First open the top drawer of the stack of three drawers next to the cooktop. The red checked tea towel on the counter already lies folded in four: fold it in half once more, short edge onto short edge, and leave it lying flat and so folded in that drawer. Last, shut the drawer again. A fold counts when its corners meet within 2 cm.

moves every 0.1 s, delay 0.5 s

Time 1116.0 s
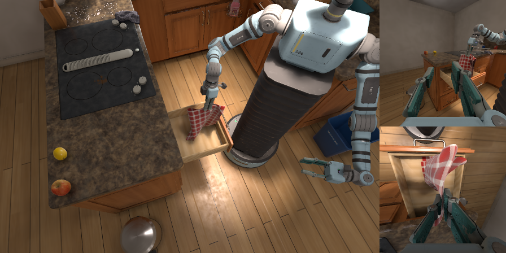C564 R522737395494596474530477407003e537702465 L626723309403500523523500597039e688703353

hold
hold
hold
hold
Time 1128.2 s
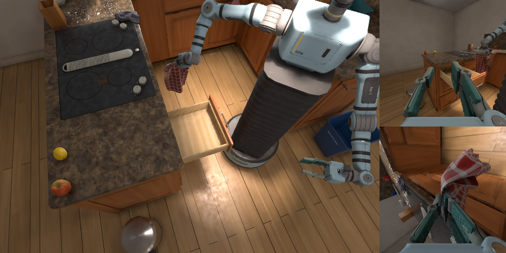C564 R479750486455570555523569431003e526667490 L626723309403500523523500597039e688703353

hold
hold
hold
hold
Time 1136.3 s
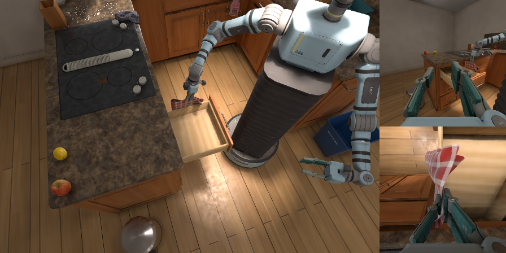C564 R497768429483598490531496405003e536693483 L626723309403500523523500597039e688703353

R506502485504500504500
R506503485504500503500
R506502485504500503500
R506501486504500503500
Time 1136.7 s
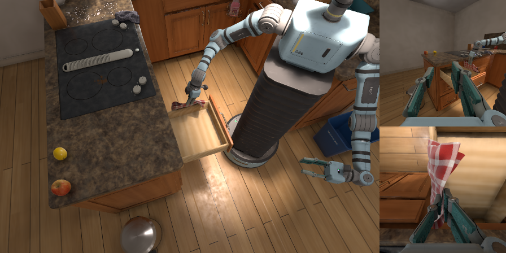C564 R499769423479598494531501405003e540701477 L626723309403500523523500597039e688703353

R504500491
hold
hold
hold
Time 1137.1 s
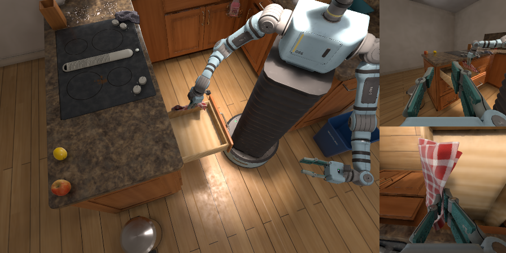C564 R502770416474597501531510405003e547710465 L626723309403500523523500597039e688703353

hold
hold
hold
hold
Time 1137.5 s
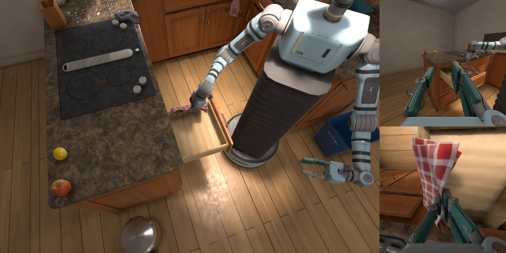C564 R503770412472596505530513406003e549712462 L626723309403500523523500597039e688703353

hold
hold
hold
hold
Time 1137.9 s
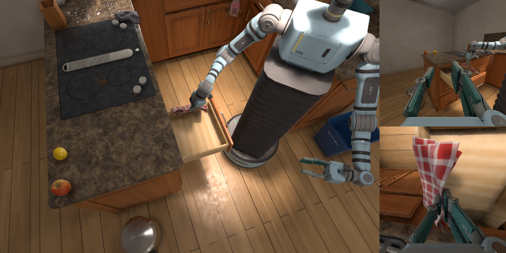C564 R503770413472596504530513406003e548712462 L626723309403500523523500597039e688703353

hold
hold
hold
hold
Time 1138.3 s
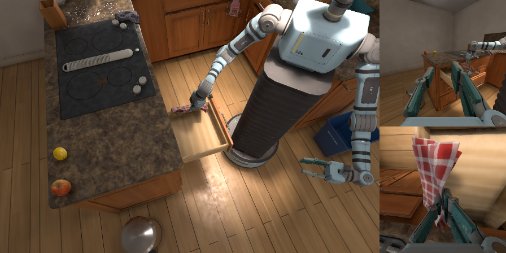C564 R503770413472596504530513406003e548712462 L626723309403500523523500597039e688703353

R502497493501500501500
R505495487503500502500
R506494485504500502500
R507493485504499502500
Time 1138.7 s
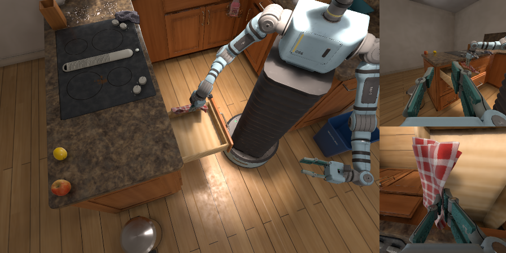C564 R503770413472596504530513406003e548712462 L626723309403500523523500597039e688703353

R507493485503499502500
R506493485503500502500
R505493486503500501500
R505493486503500501500
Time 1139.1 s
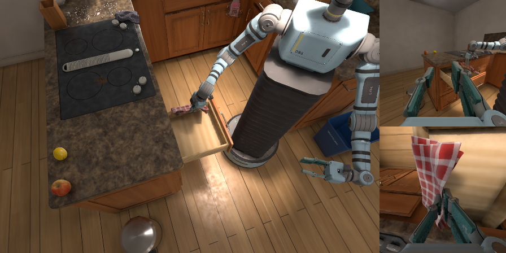C564 R504769410471595506530515406003e550714458 L626723309403500523523500597039e688703353

R505493486502500501500
R505493486
R505493487
R505493487
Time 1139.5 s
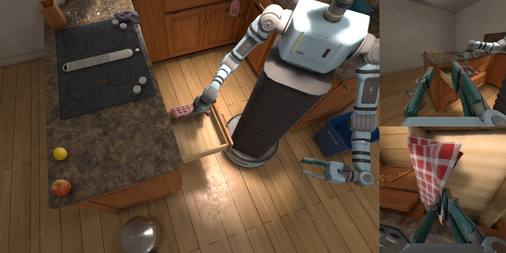C564 R506766404468594511530521407003e554716450 L626723309403500523523500597039e688703353

R504492487501500501500
R504493487
R504492489
R503492490
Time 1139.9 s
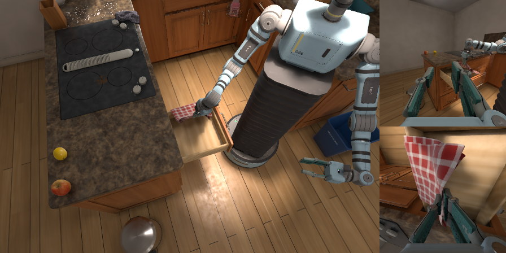C564 R508763398467593514530524408003e556717442 L626723309403500523523500597039e688703353

R503493492
R502494493
R502494493
R502494493
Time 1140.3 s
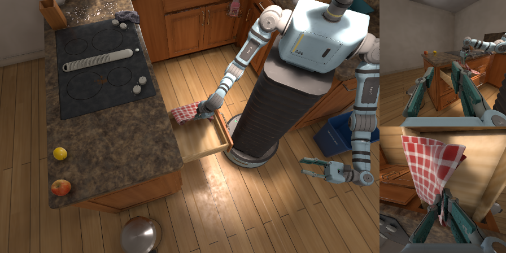C564 R510760392466593515530525408003e558716435 L626723309403500523523500597039e688703353

R502493494
R502493494
R502494494
R502495494
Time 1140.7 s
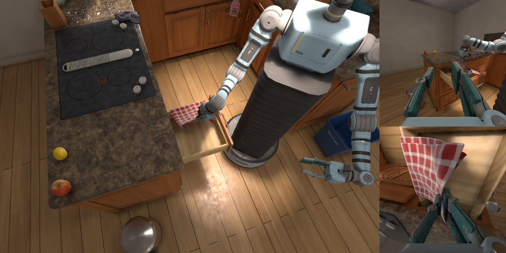C564 R511757389466593514530525408003e559715432 L626723309403500523523500597039e688703353

R502495494
R502494494
R502494495499500499500
R502495495
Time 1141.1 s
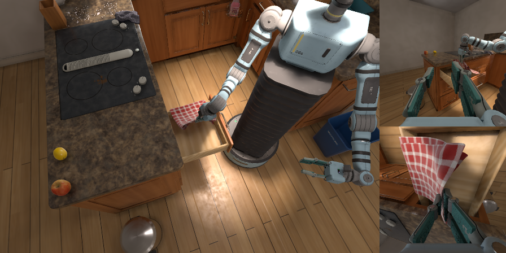C564 R512755386466593514530525408003e560715429 L626723309403500523523500597039e688703353

R502495494
R501495494
R501497496
hold
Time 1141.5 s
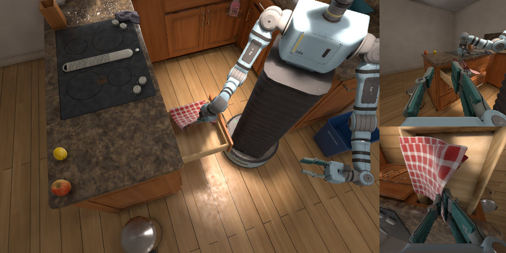C564 R513752383466593514530525408003e560714426 L626723309403500523523500597039e688703353

hold
hold
hold
R500499500
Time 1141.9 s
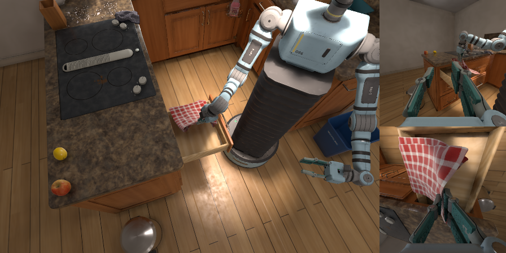C564 R514750381467593514530524408003e560713424 L626723309403500523523500597039e688703353

hold
hold
hold
hold
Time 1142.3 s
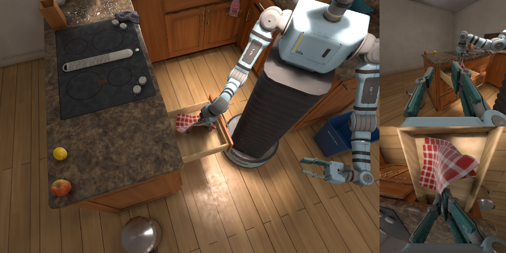C564 R514750381467593514530524408003e560713423 L626723309403500523523500597039e688703353

hold
hold
hold
hold
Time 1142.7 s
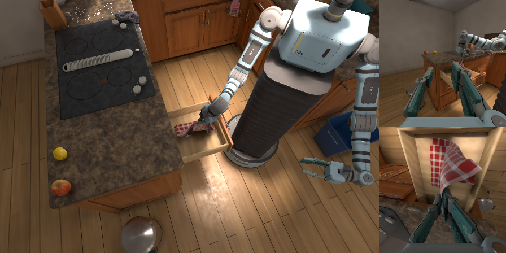C564 R514750381467593514530524408003e560713423 L626723309403500523523500597039e688703353

hold
hold
hold
hold
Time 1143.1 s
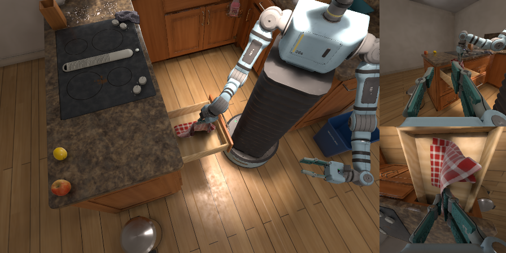C564 R514750381467593514530524408003e560713423 L626723309403500523523500597039e688703353

hold
hold
hold
R501504496496500499500
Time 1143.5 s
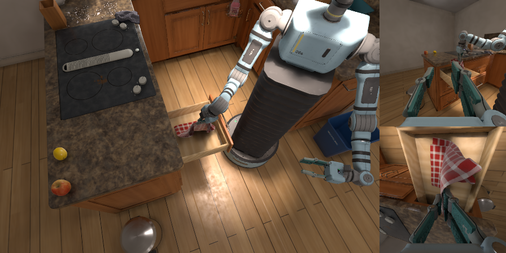C564 R514750381467593514530524408003e560713423 L626723309403500523523500597039e688703353

R503508491493500497500
R504510488491500496500
R504511487491500496500
R504511488491500496500
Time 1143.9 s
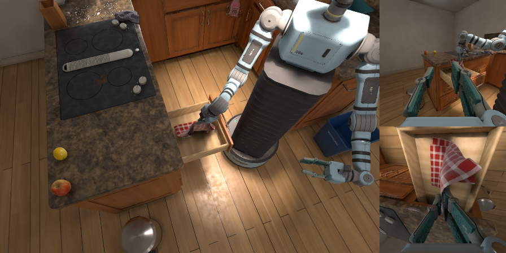C564 R514750381467593514530524408003e560713423 L626723309403500523523500597039e688703353

R504511488490500497500
R504511488490500497500
R504511489491500497500
R504511489491500497500
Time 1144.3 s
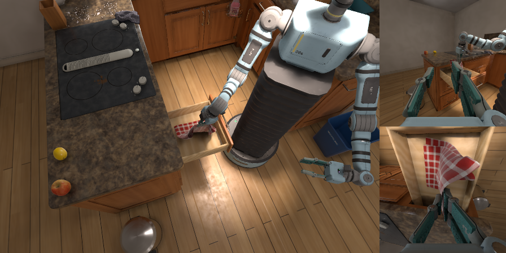C564 R515753377470595506530516406003e560713424 L626723309403500523523500597039e688703353

R504510490491500497500
R503506494
R501502498497499500500
hold
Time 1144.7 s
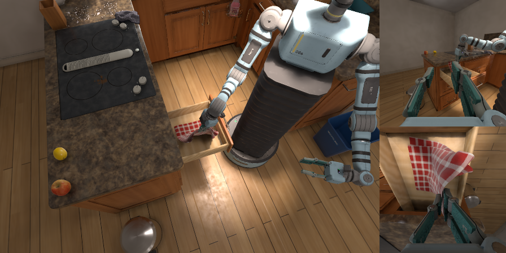C564 R516758372475597494530502405003e559714426 L626723309403500523523500597039e688703353

hold
hold
R500502501 L500501500
R500508500e500508500 L500507500e500508500
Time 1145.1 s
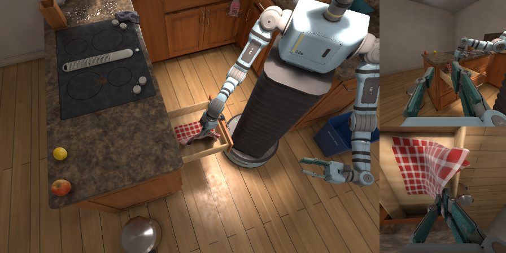C564 R518762368478596485530492405003e559714428 L626723309403500523523500597039e688703353

R501515500e500516500 L500515500e501517501
R501520500e500523500 L500522500e500523501
R500519500e499522500 L500519499e501523501
R500514500e499516500 L500514500e501518501
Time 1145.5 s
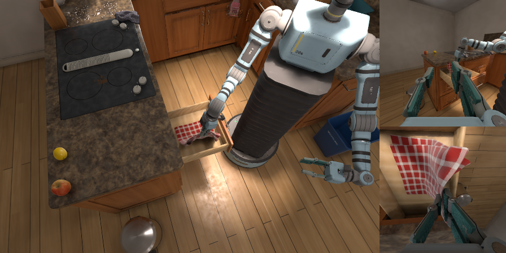C564 R518762368478596483531491405003e560715429 L626723309403500523523500597039e688703353

R500506500 L500506500e501508500
hold
hold
hold
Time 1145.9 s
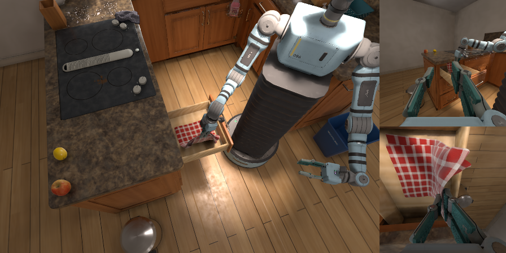C564 R518769368478596483531491405003e560720429 L626730309403500523523500597039e688708353

hold
R500500500
hold
R500502502497500499500
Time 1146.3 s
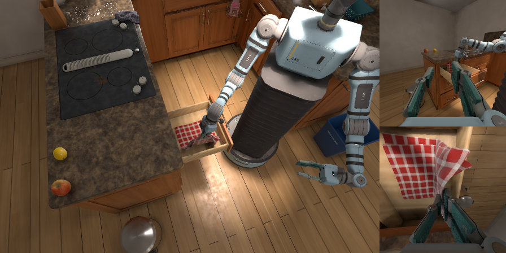C564 R518772368478596484531491405003e560725429 L626732309403500523523500597039e688713353

R500506505492500497500
R499508507488500496500
R499510509485500495500
R499510510485500495500
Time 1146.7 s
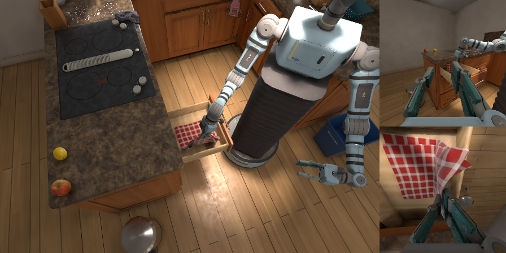C564 R518772368478596483531491405003e560724429 L626732309403500523523500597039e688713353

R499509510487500495500
R498508510489500496500
R497509511491500497500
R496509512492500497500
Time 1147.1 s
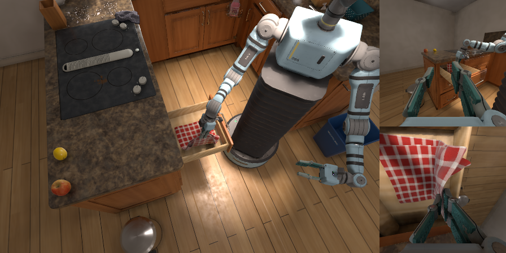C564 R518774370482594472530479407003e558726436 L626732309403500523523500597039e688713353

R496508513492500497500
R496508513493500498500
R496509513494500499500
R496509512495500499500
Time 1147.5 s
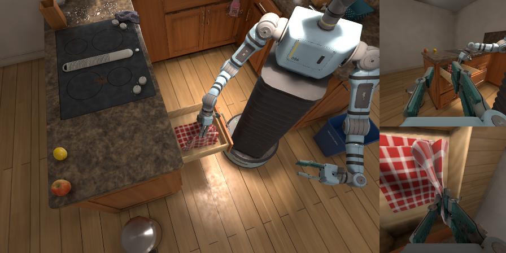C564 R517778374488589456528461412003e555726449 L626732309403500523523500597039e688713353

R496508512496500499500
R496509513497500499500
R496509512497500499500
R496509512497501499500
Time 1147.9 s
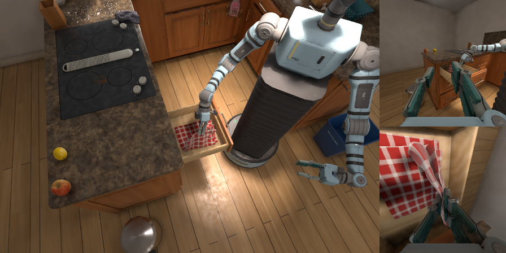C564 R515782379491584447527451417003e552725459 L626732309403500523523500597039e688713353

R496508512497501499500
R497506509498500499500
hold
hold
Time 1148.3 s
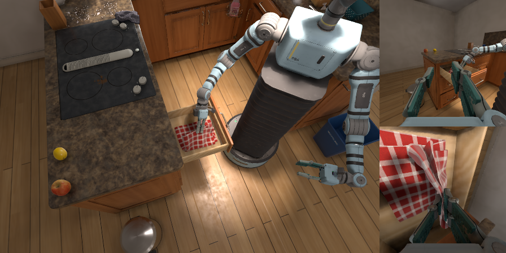C564 R513787385492581442526445421003e551723465 L626732309403500523523500597039e688713353

hold
hold
hold
R501500499
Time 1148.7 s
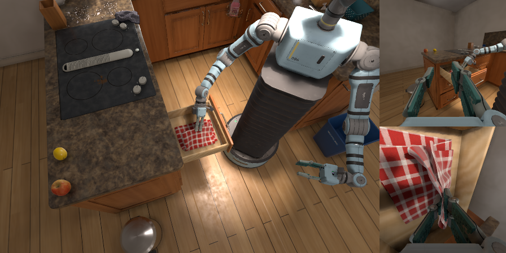C564 R512789389493579439525442422003e551722468 L626732309403500523523500597039e688713353

hold
hold
hold
hold
hold
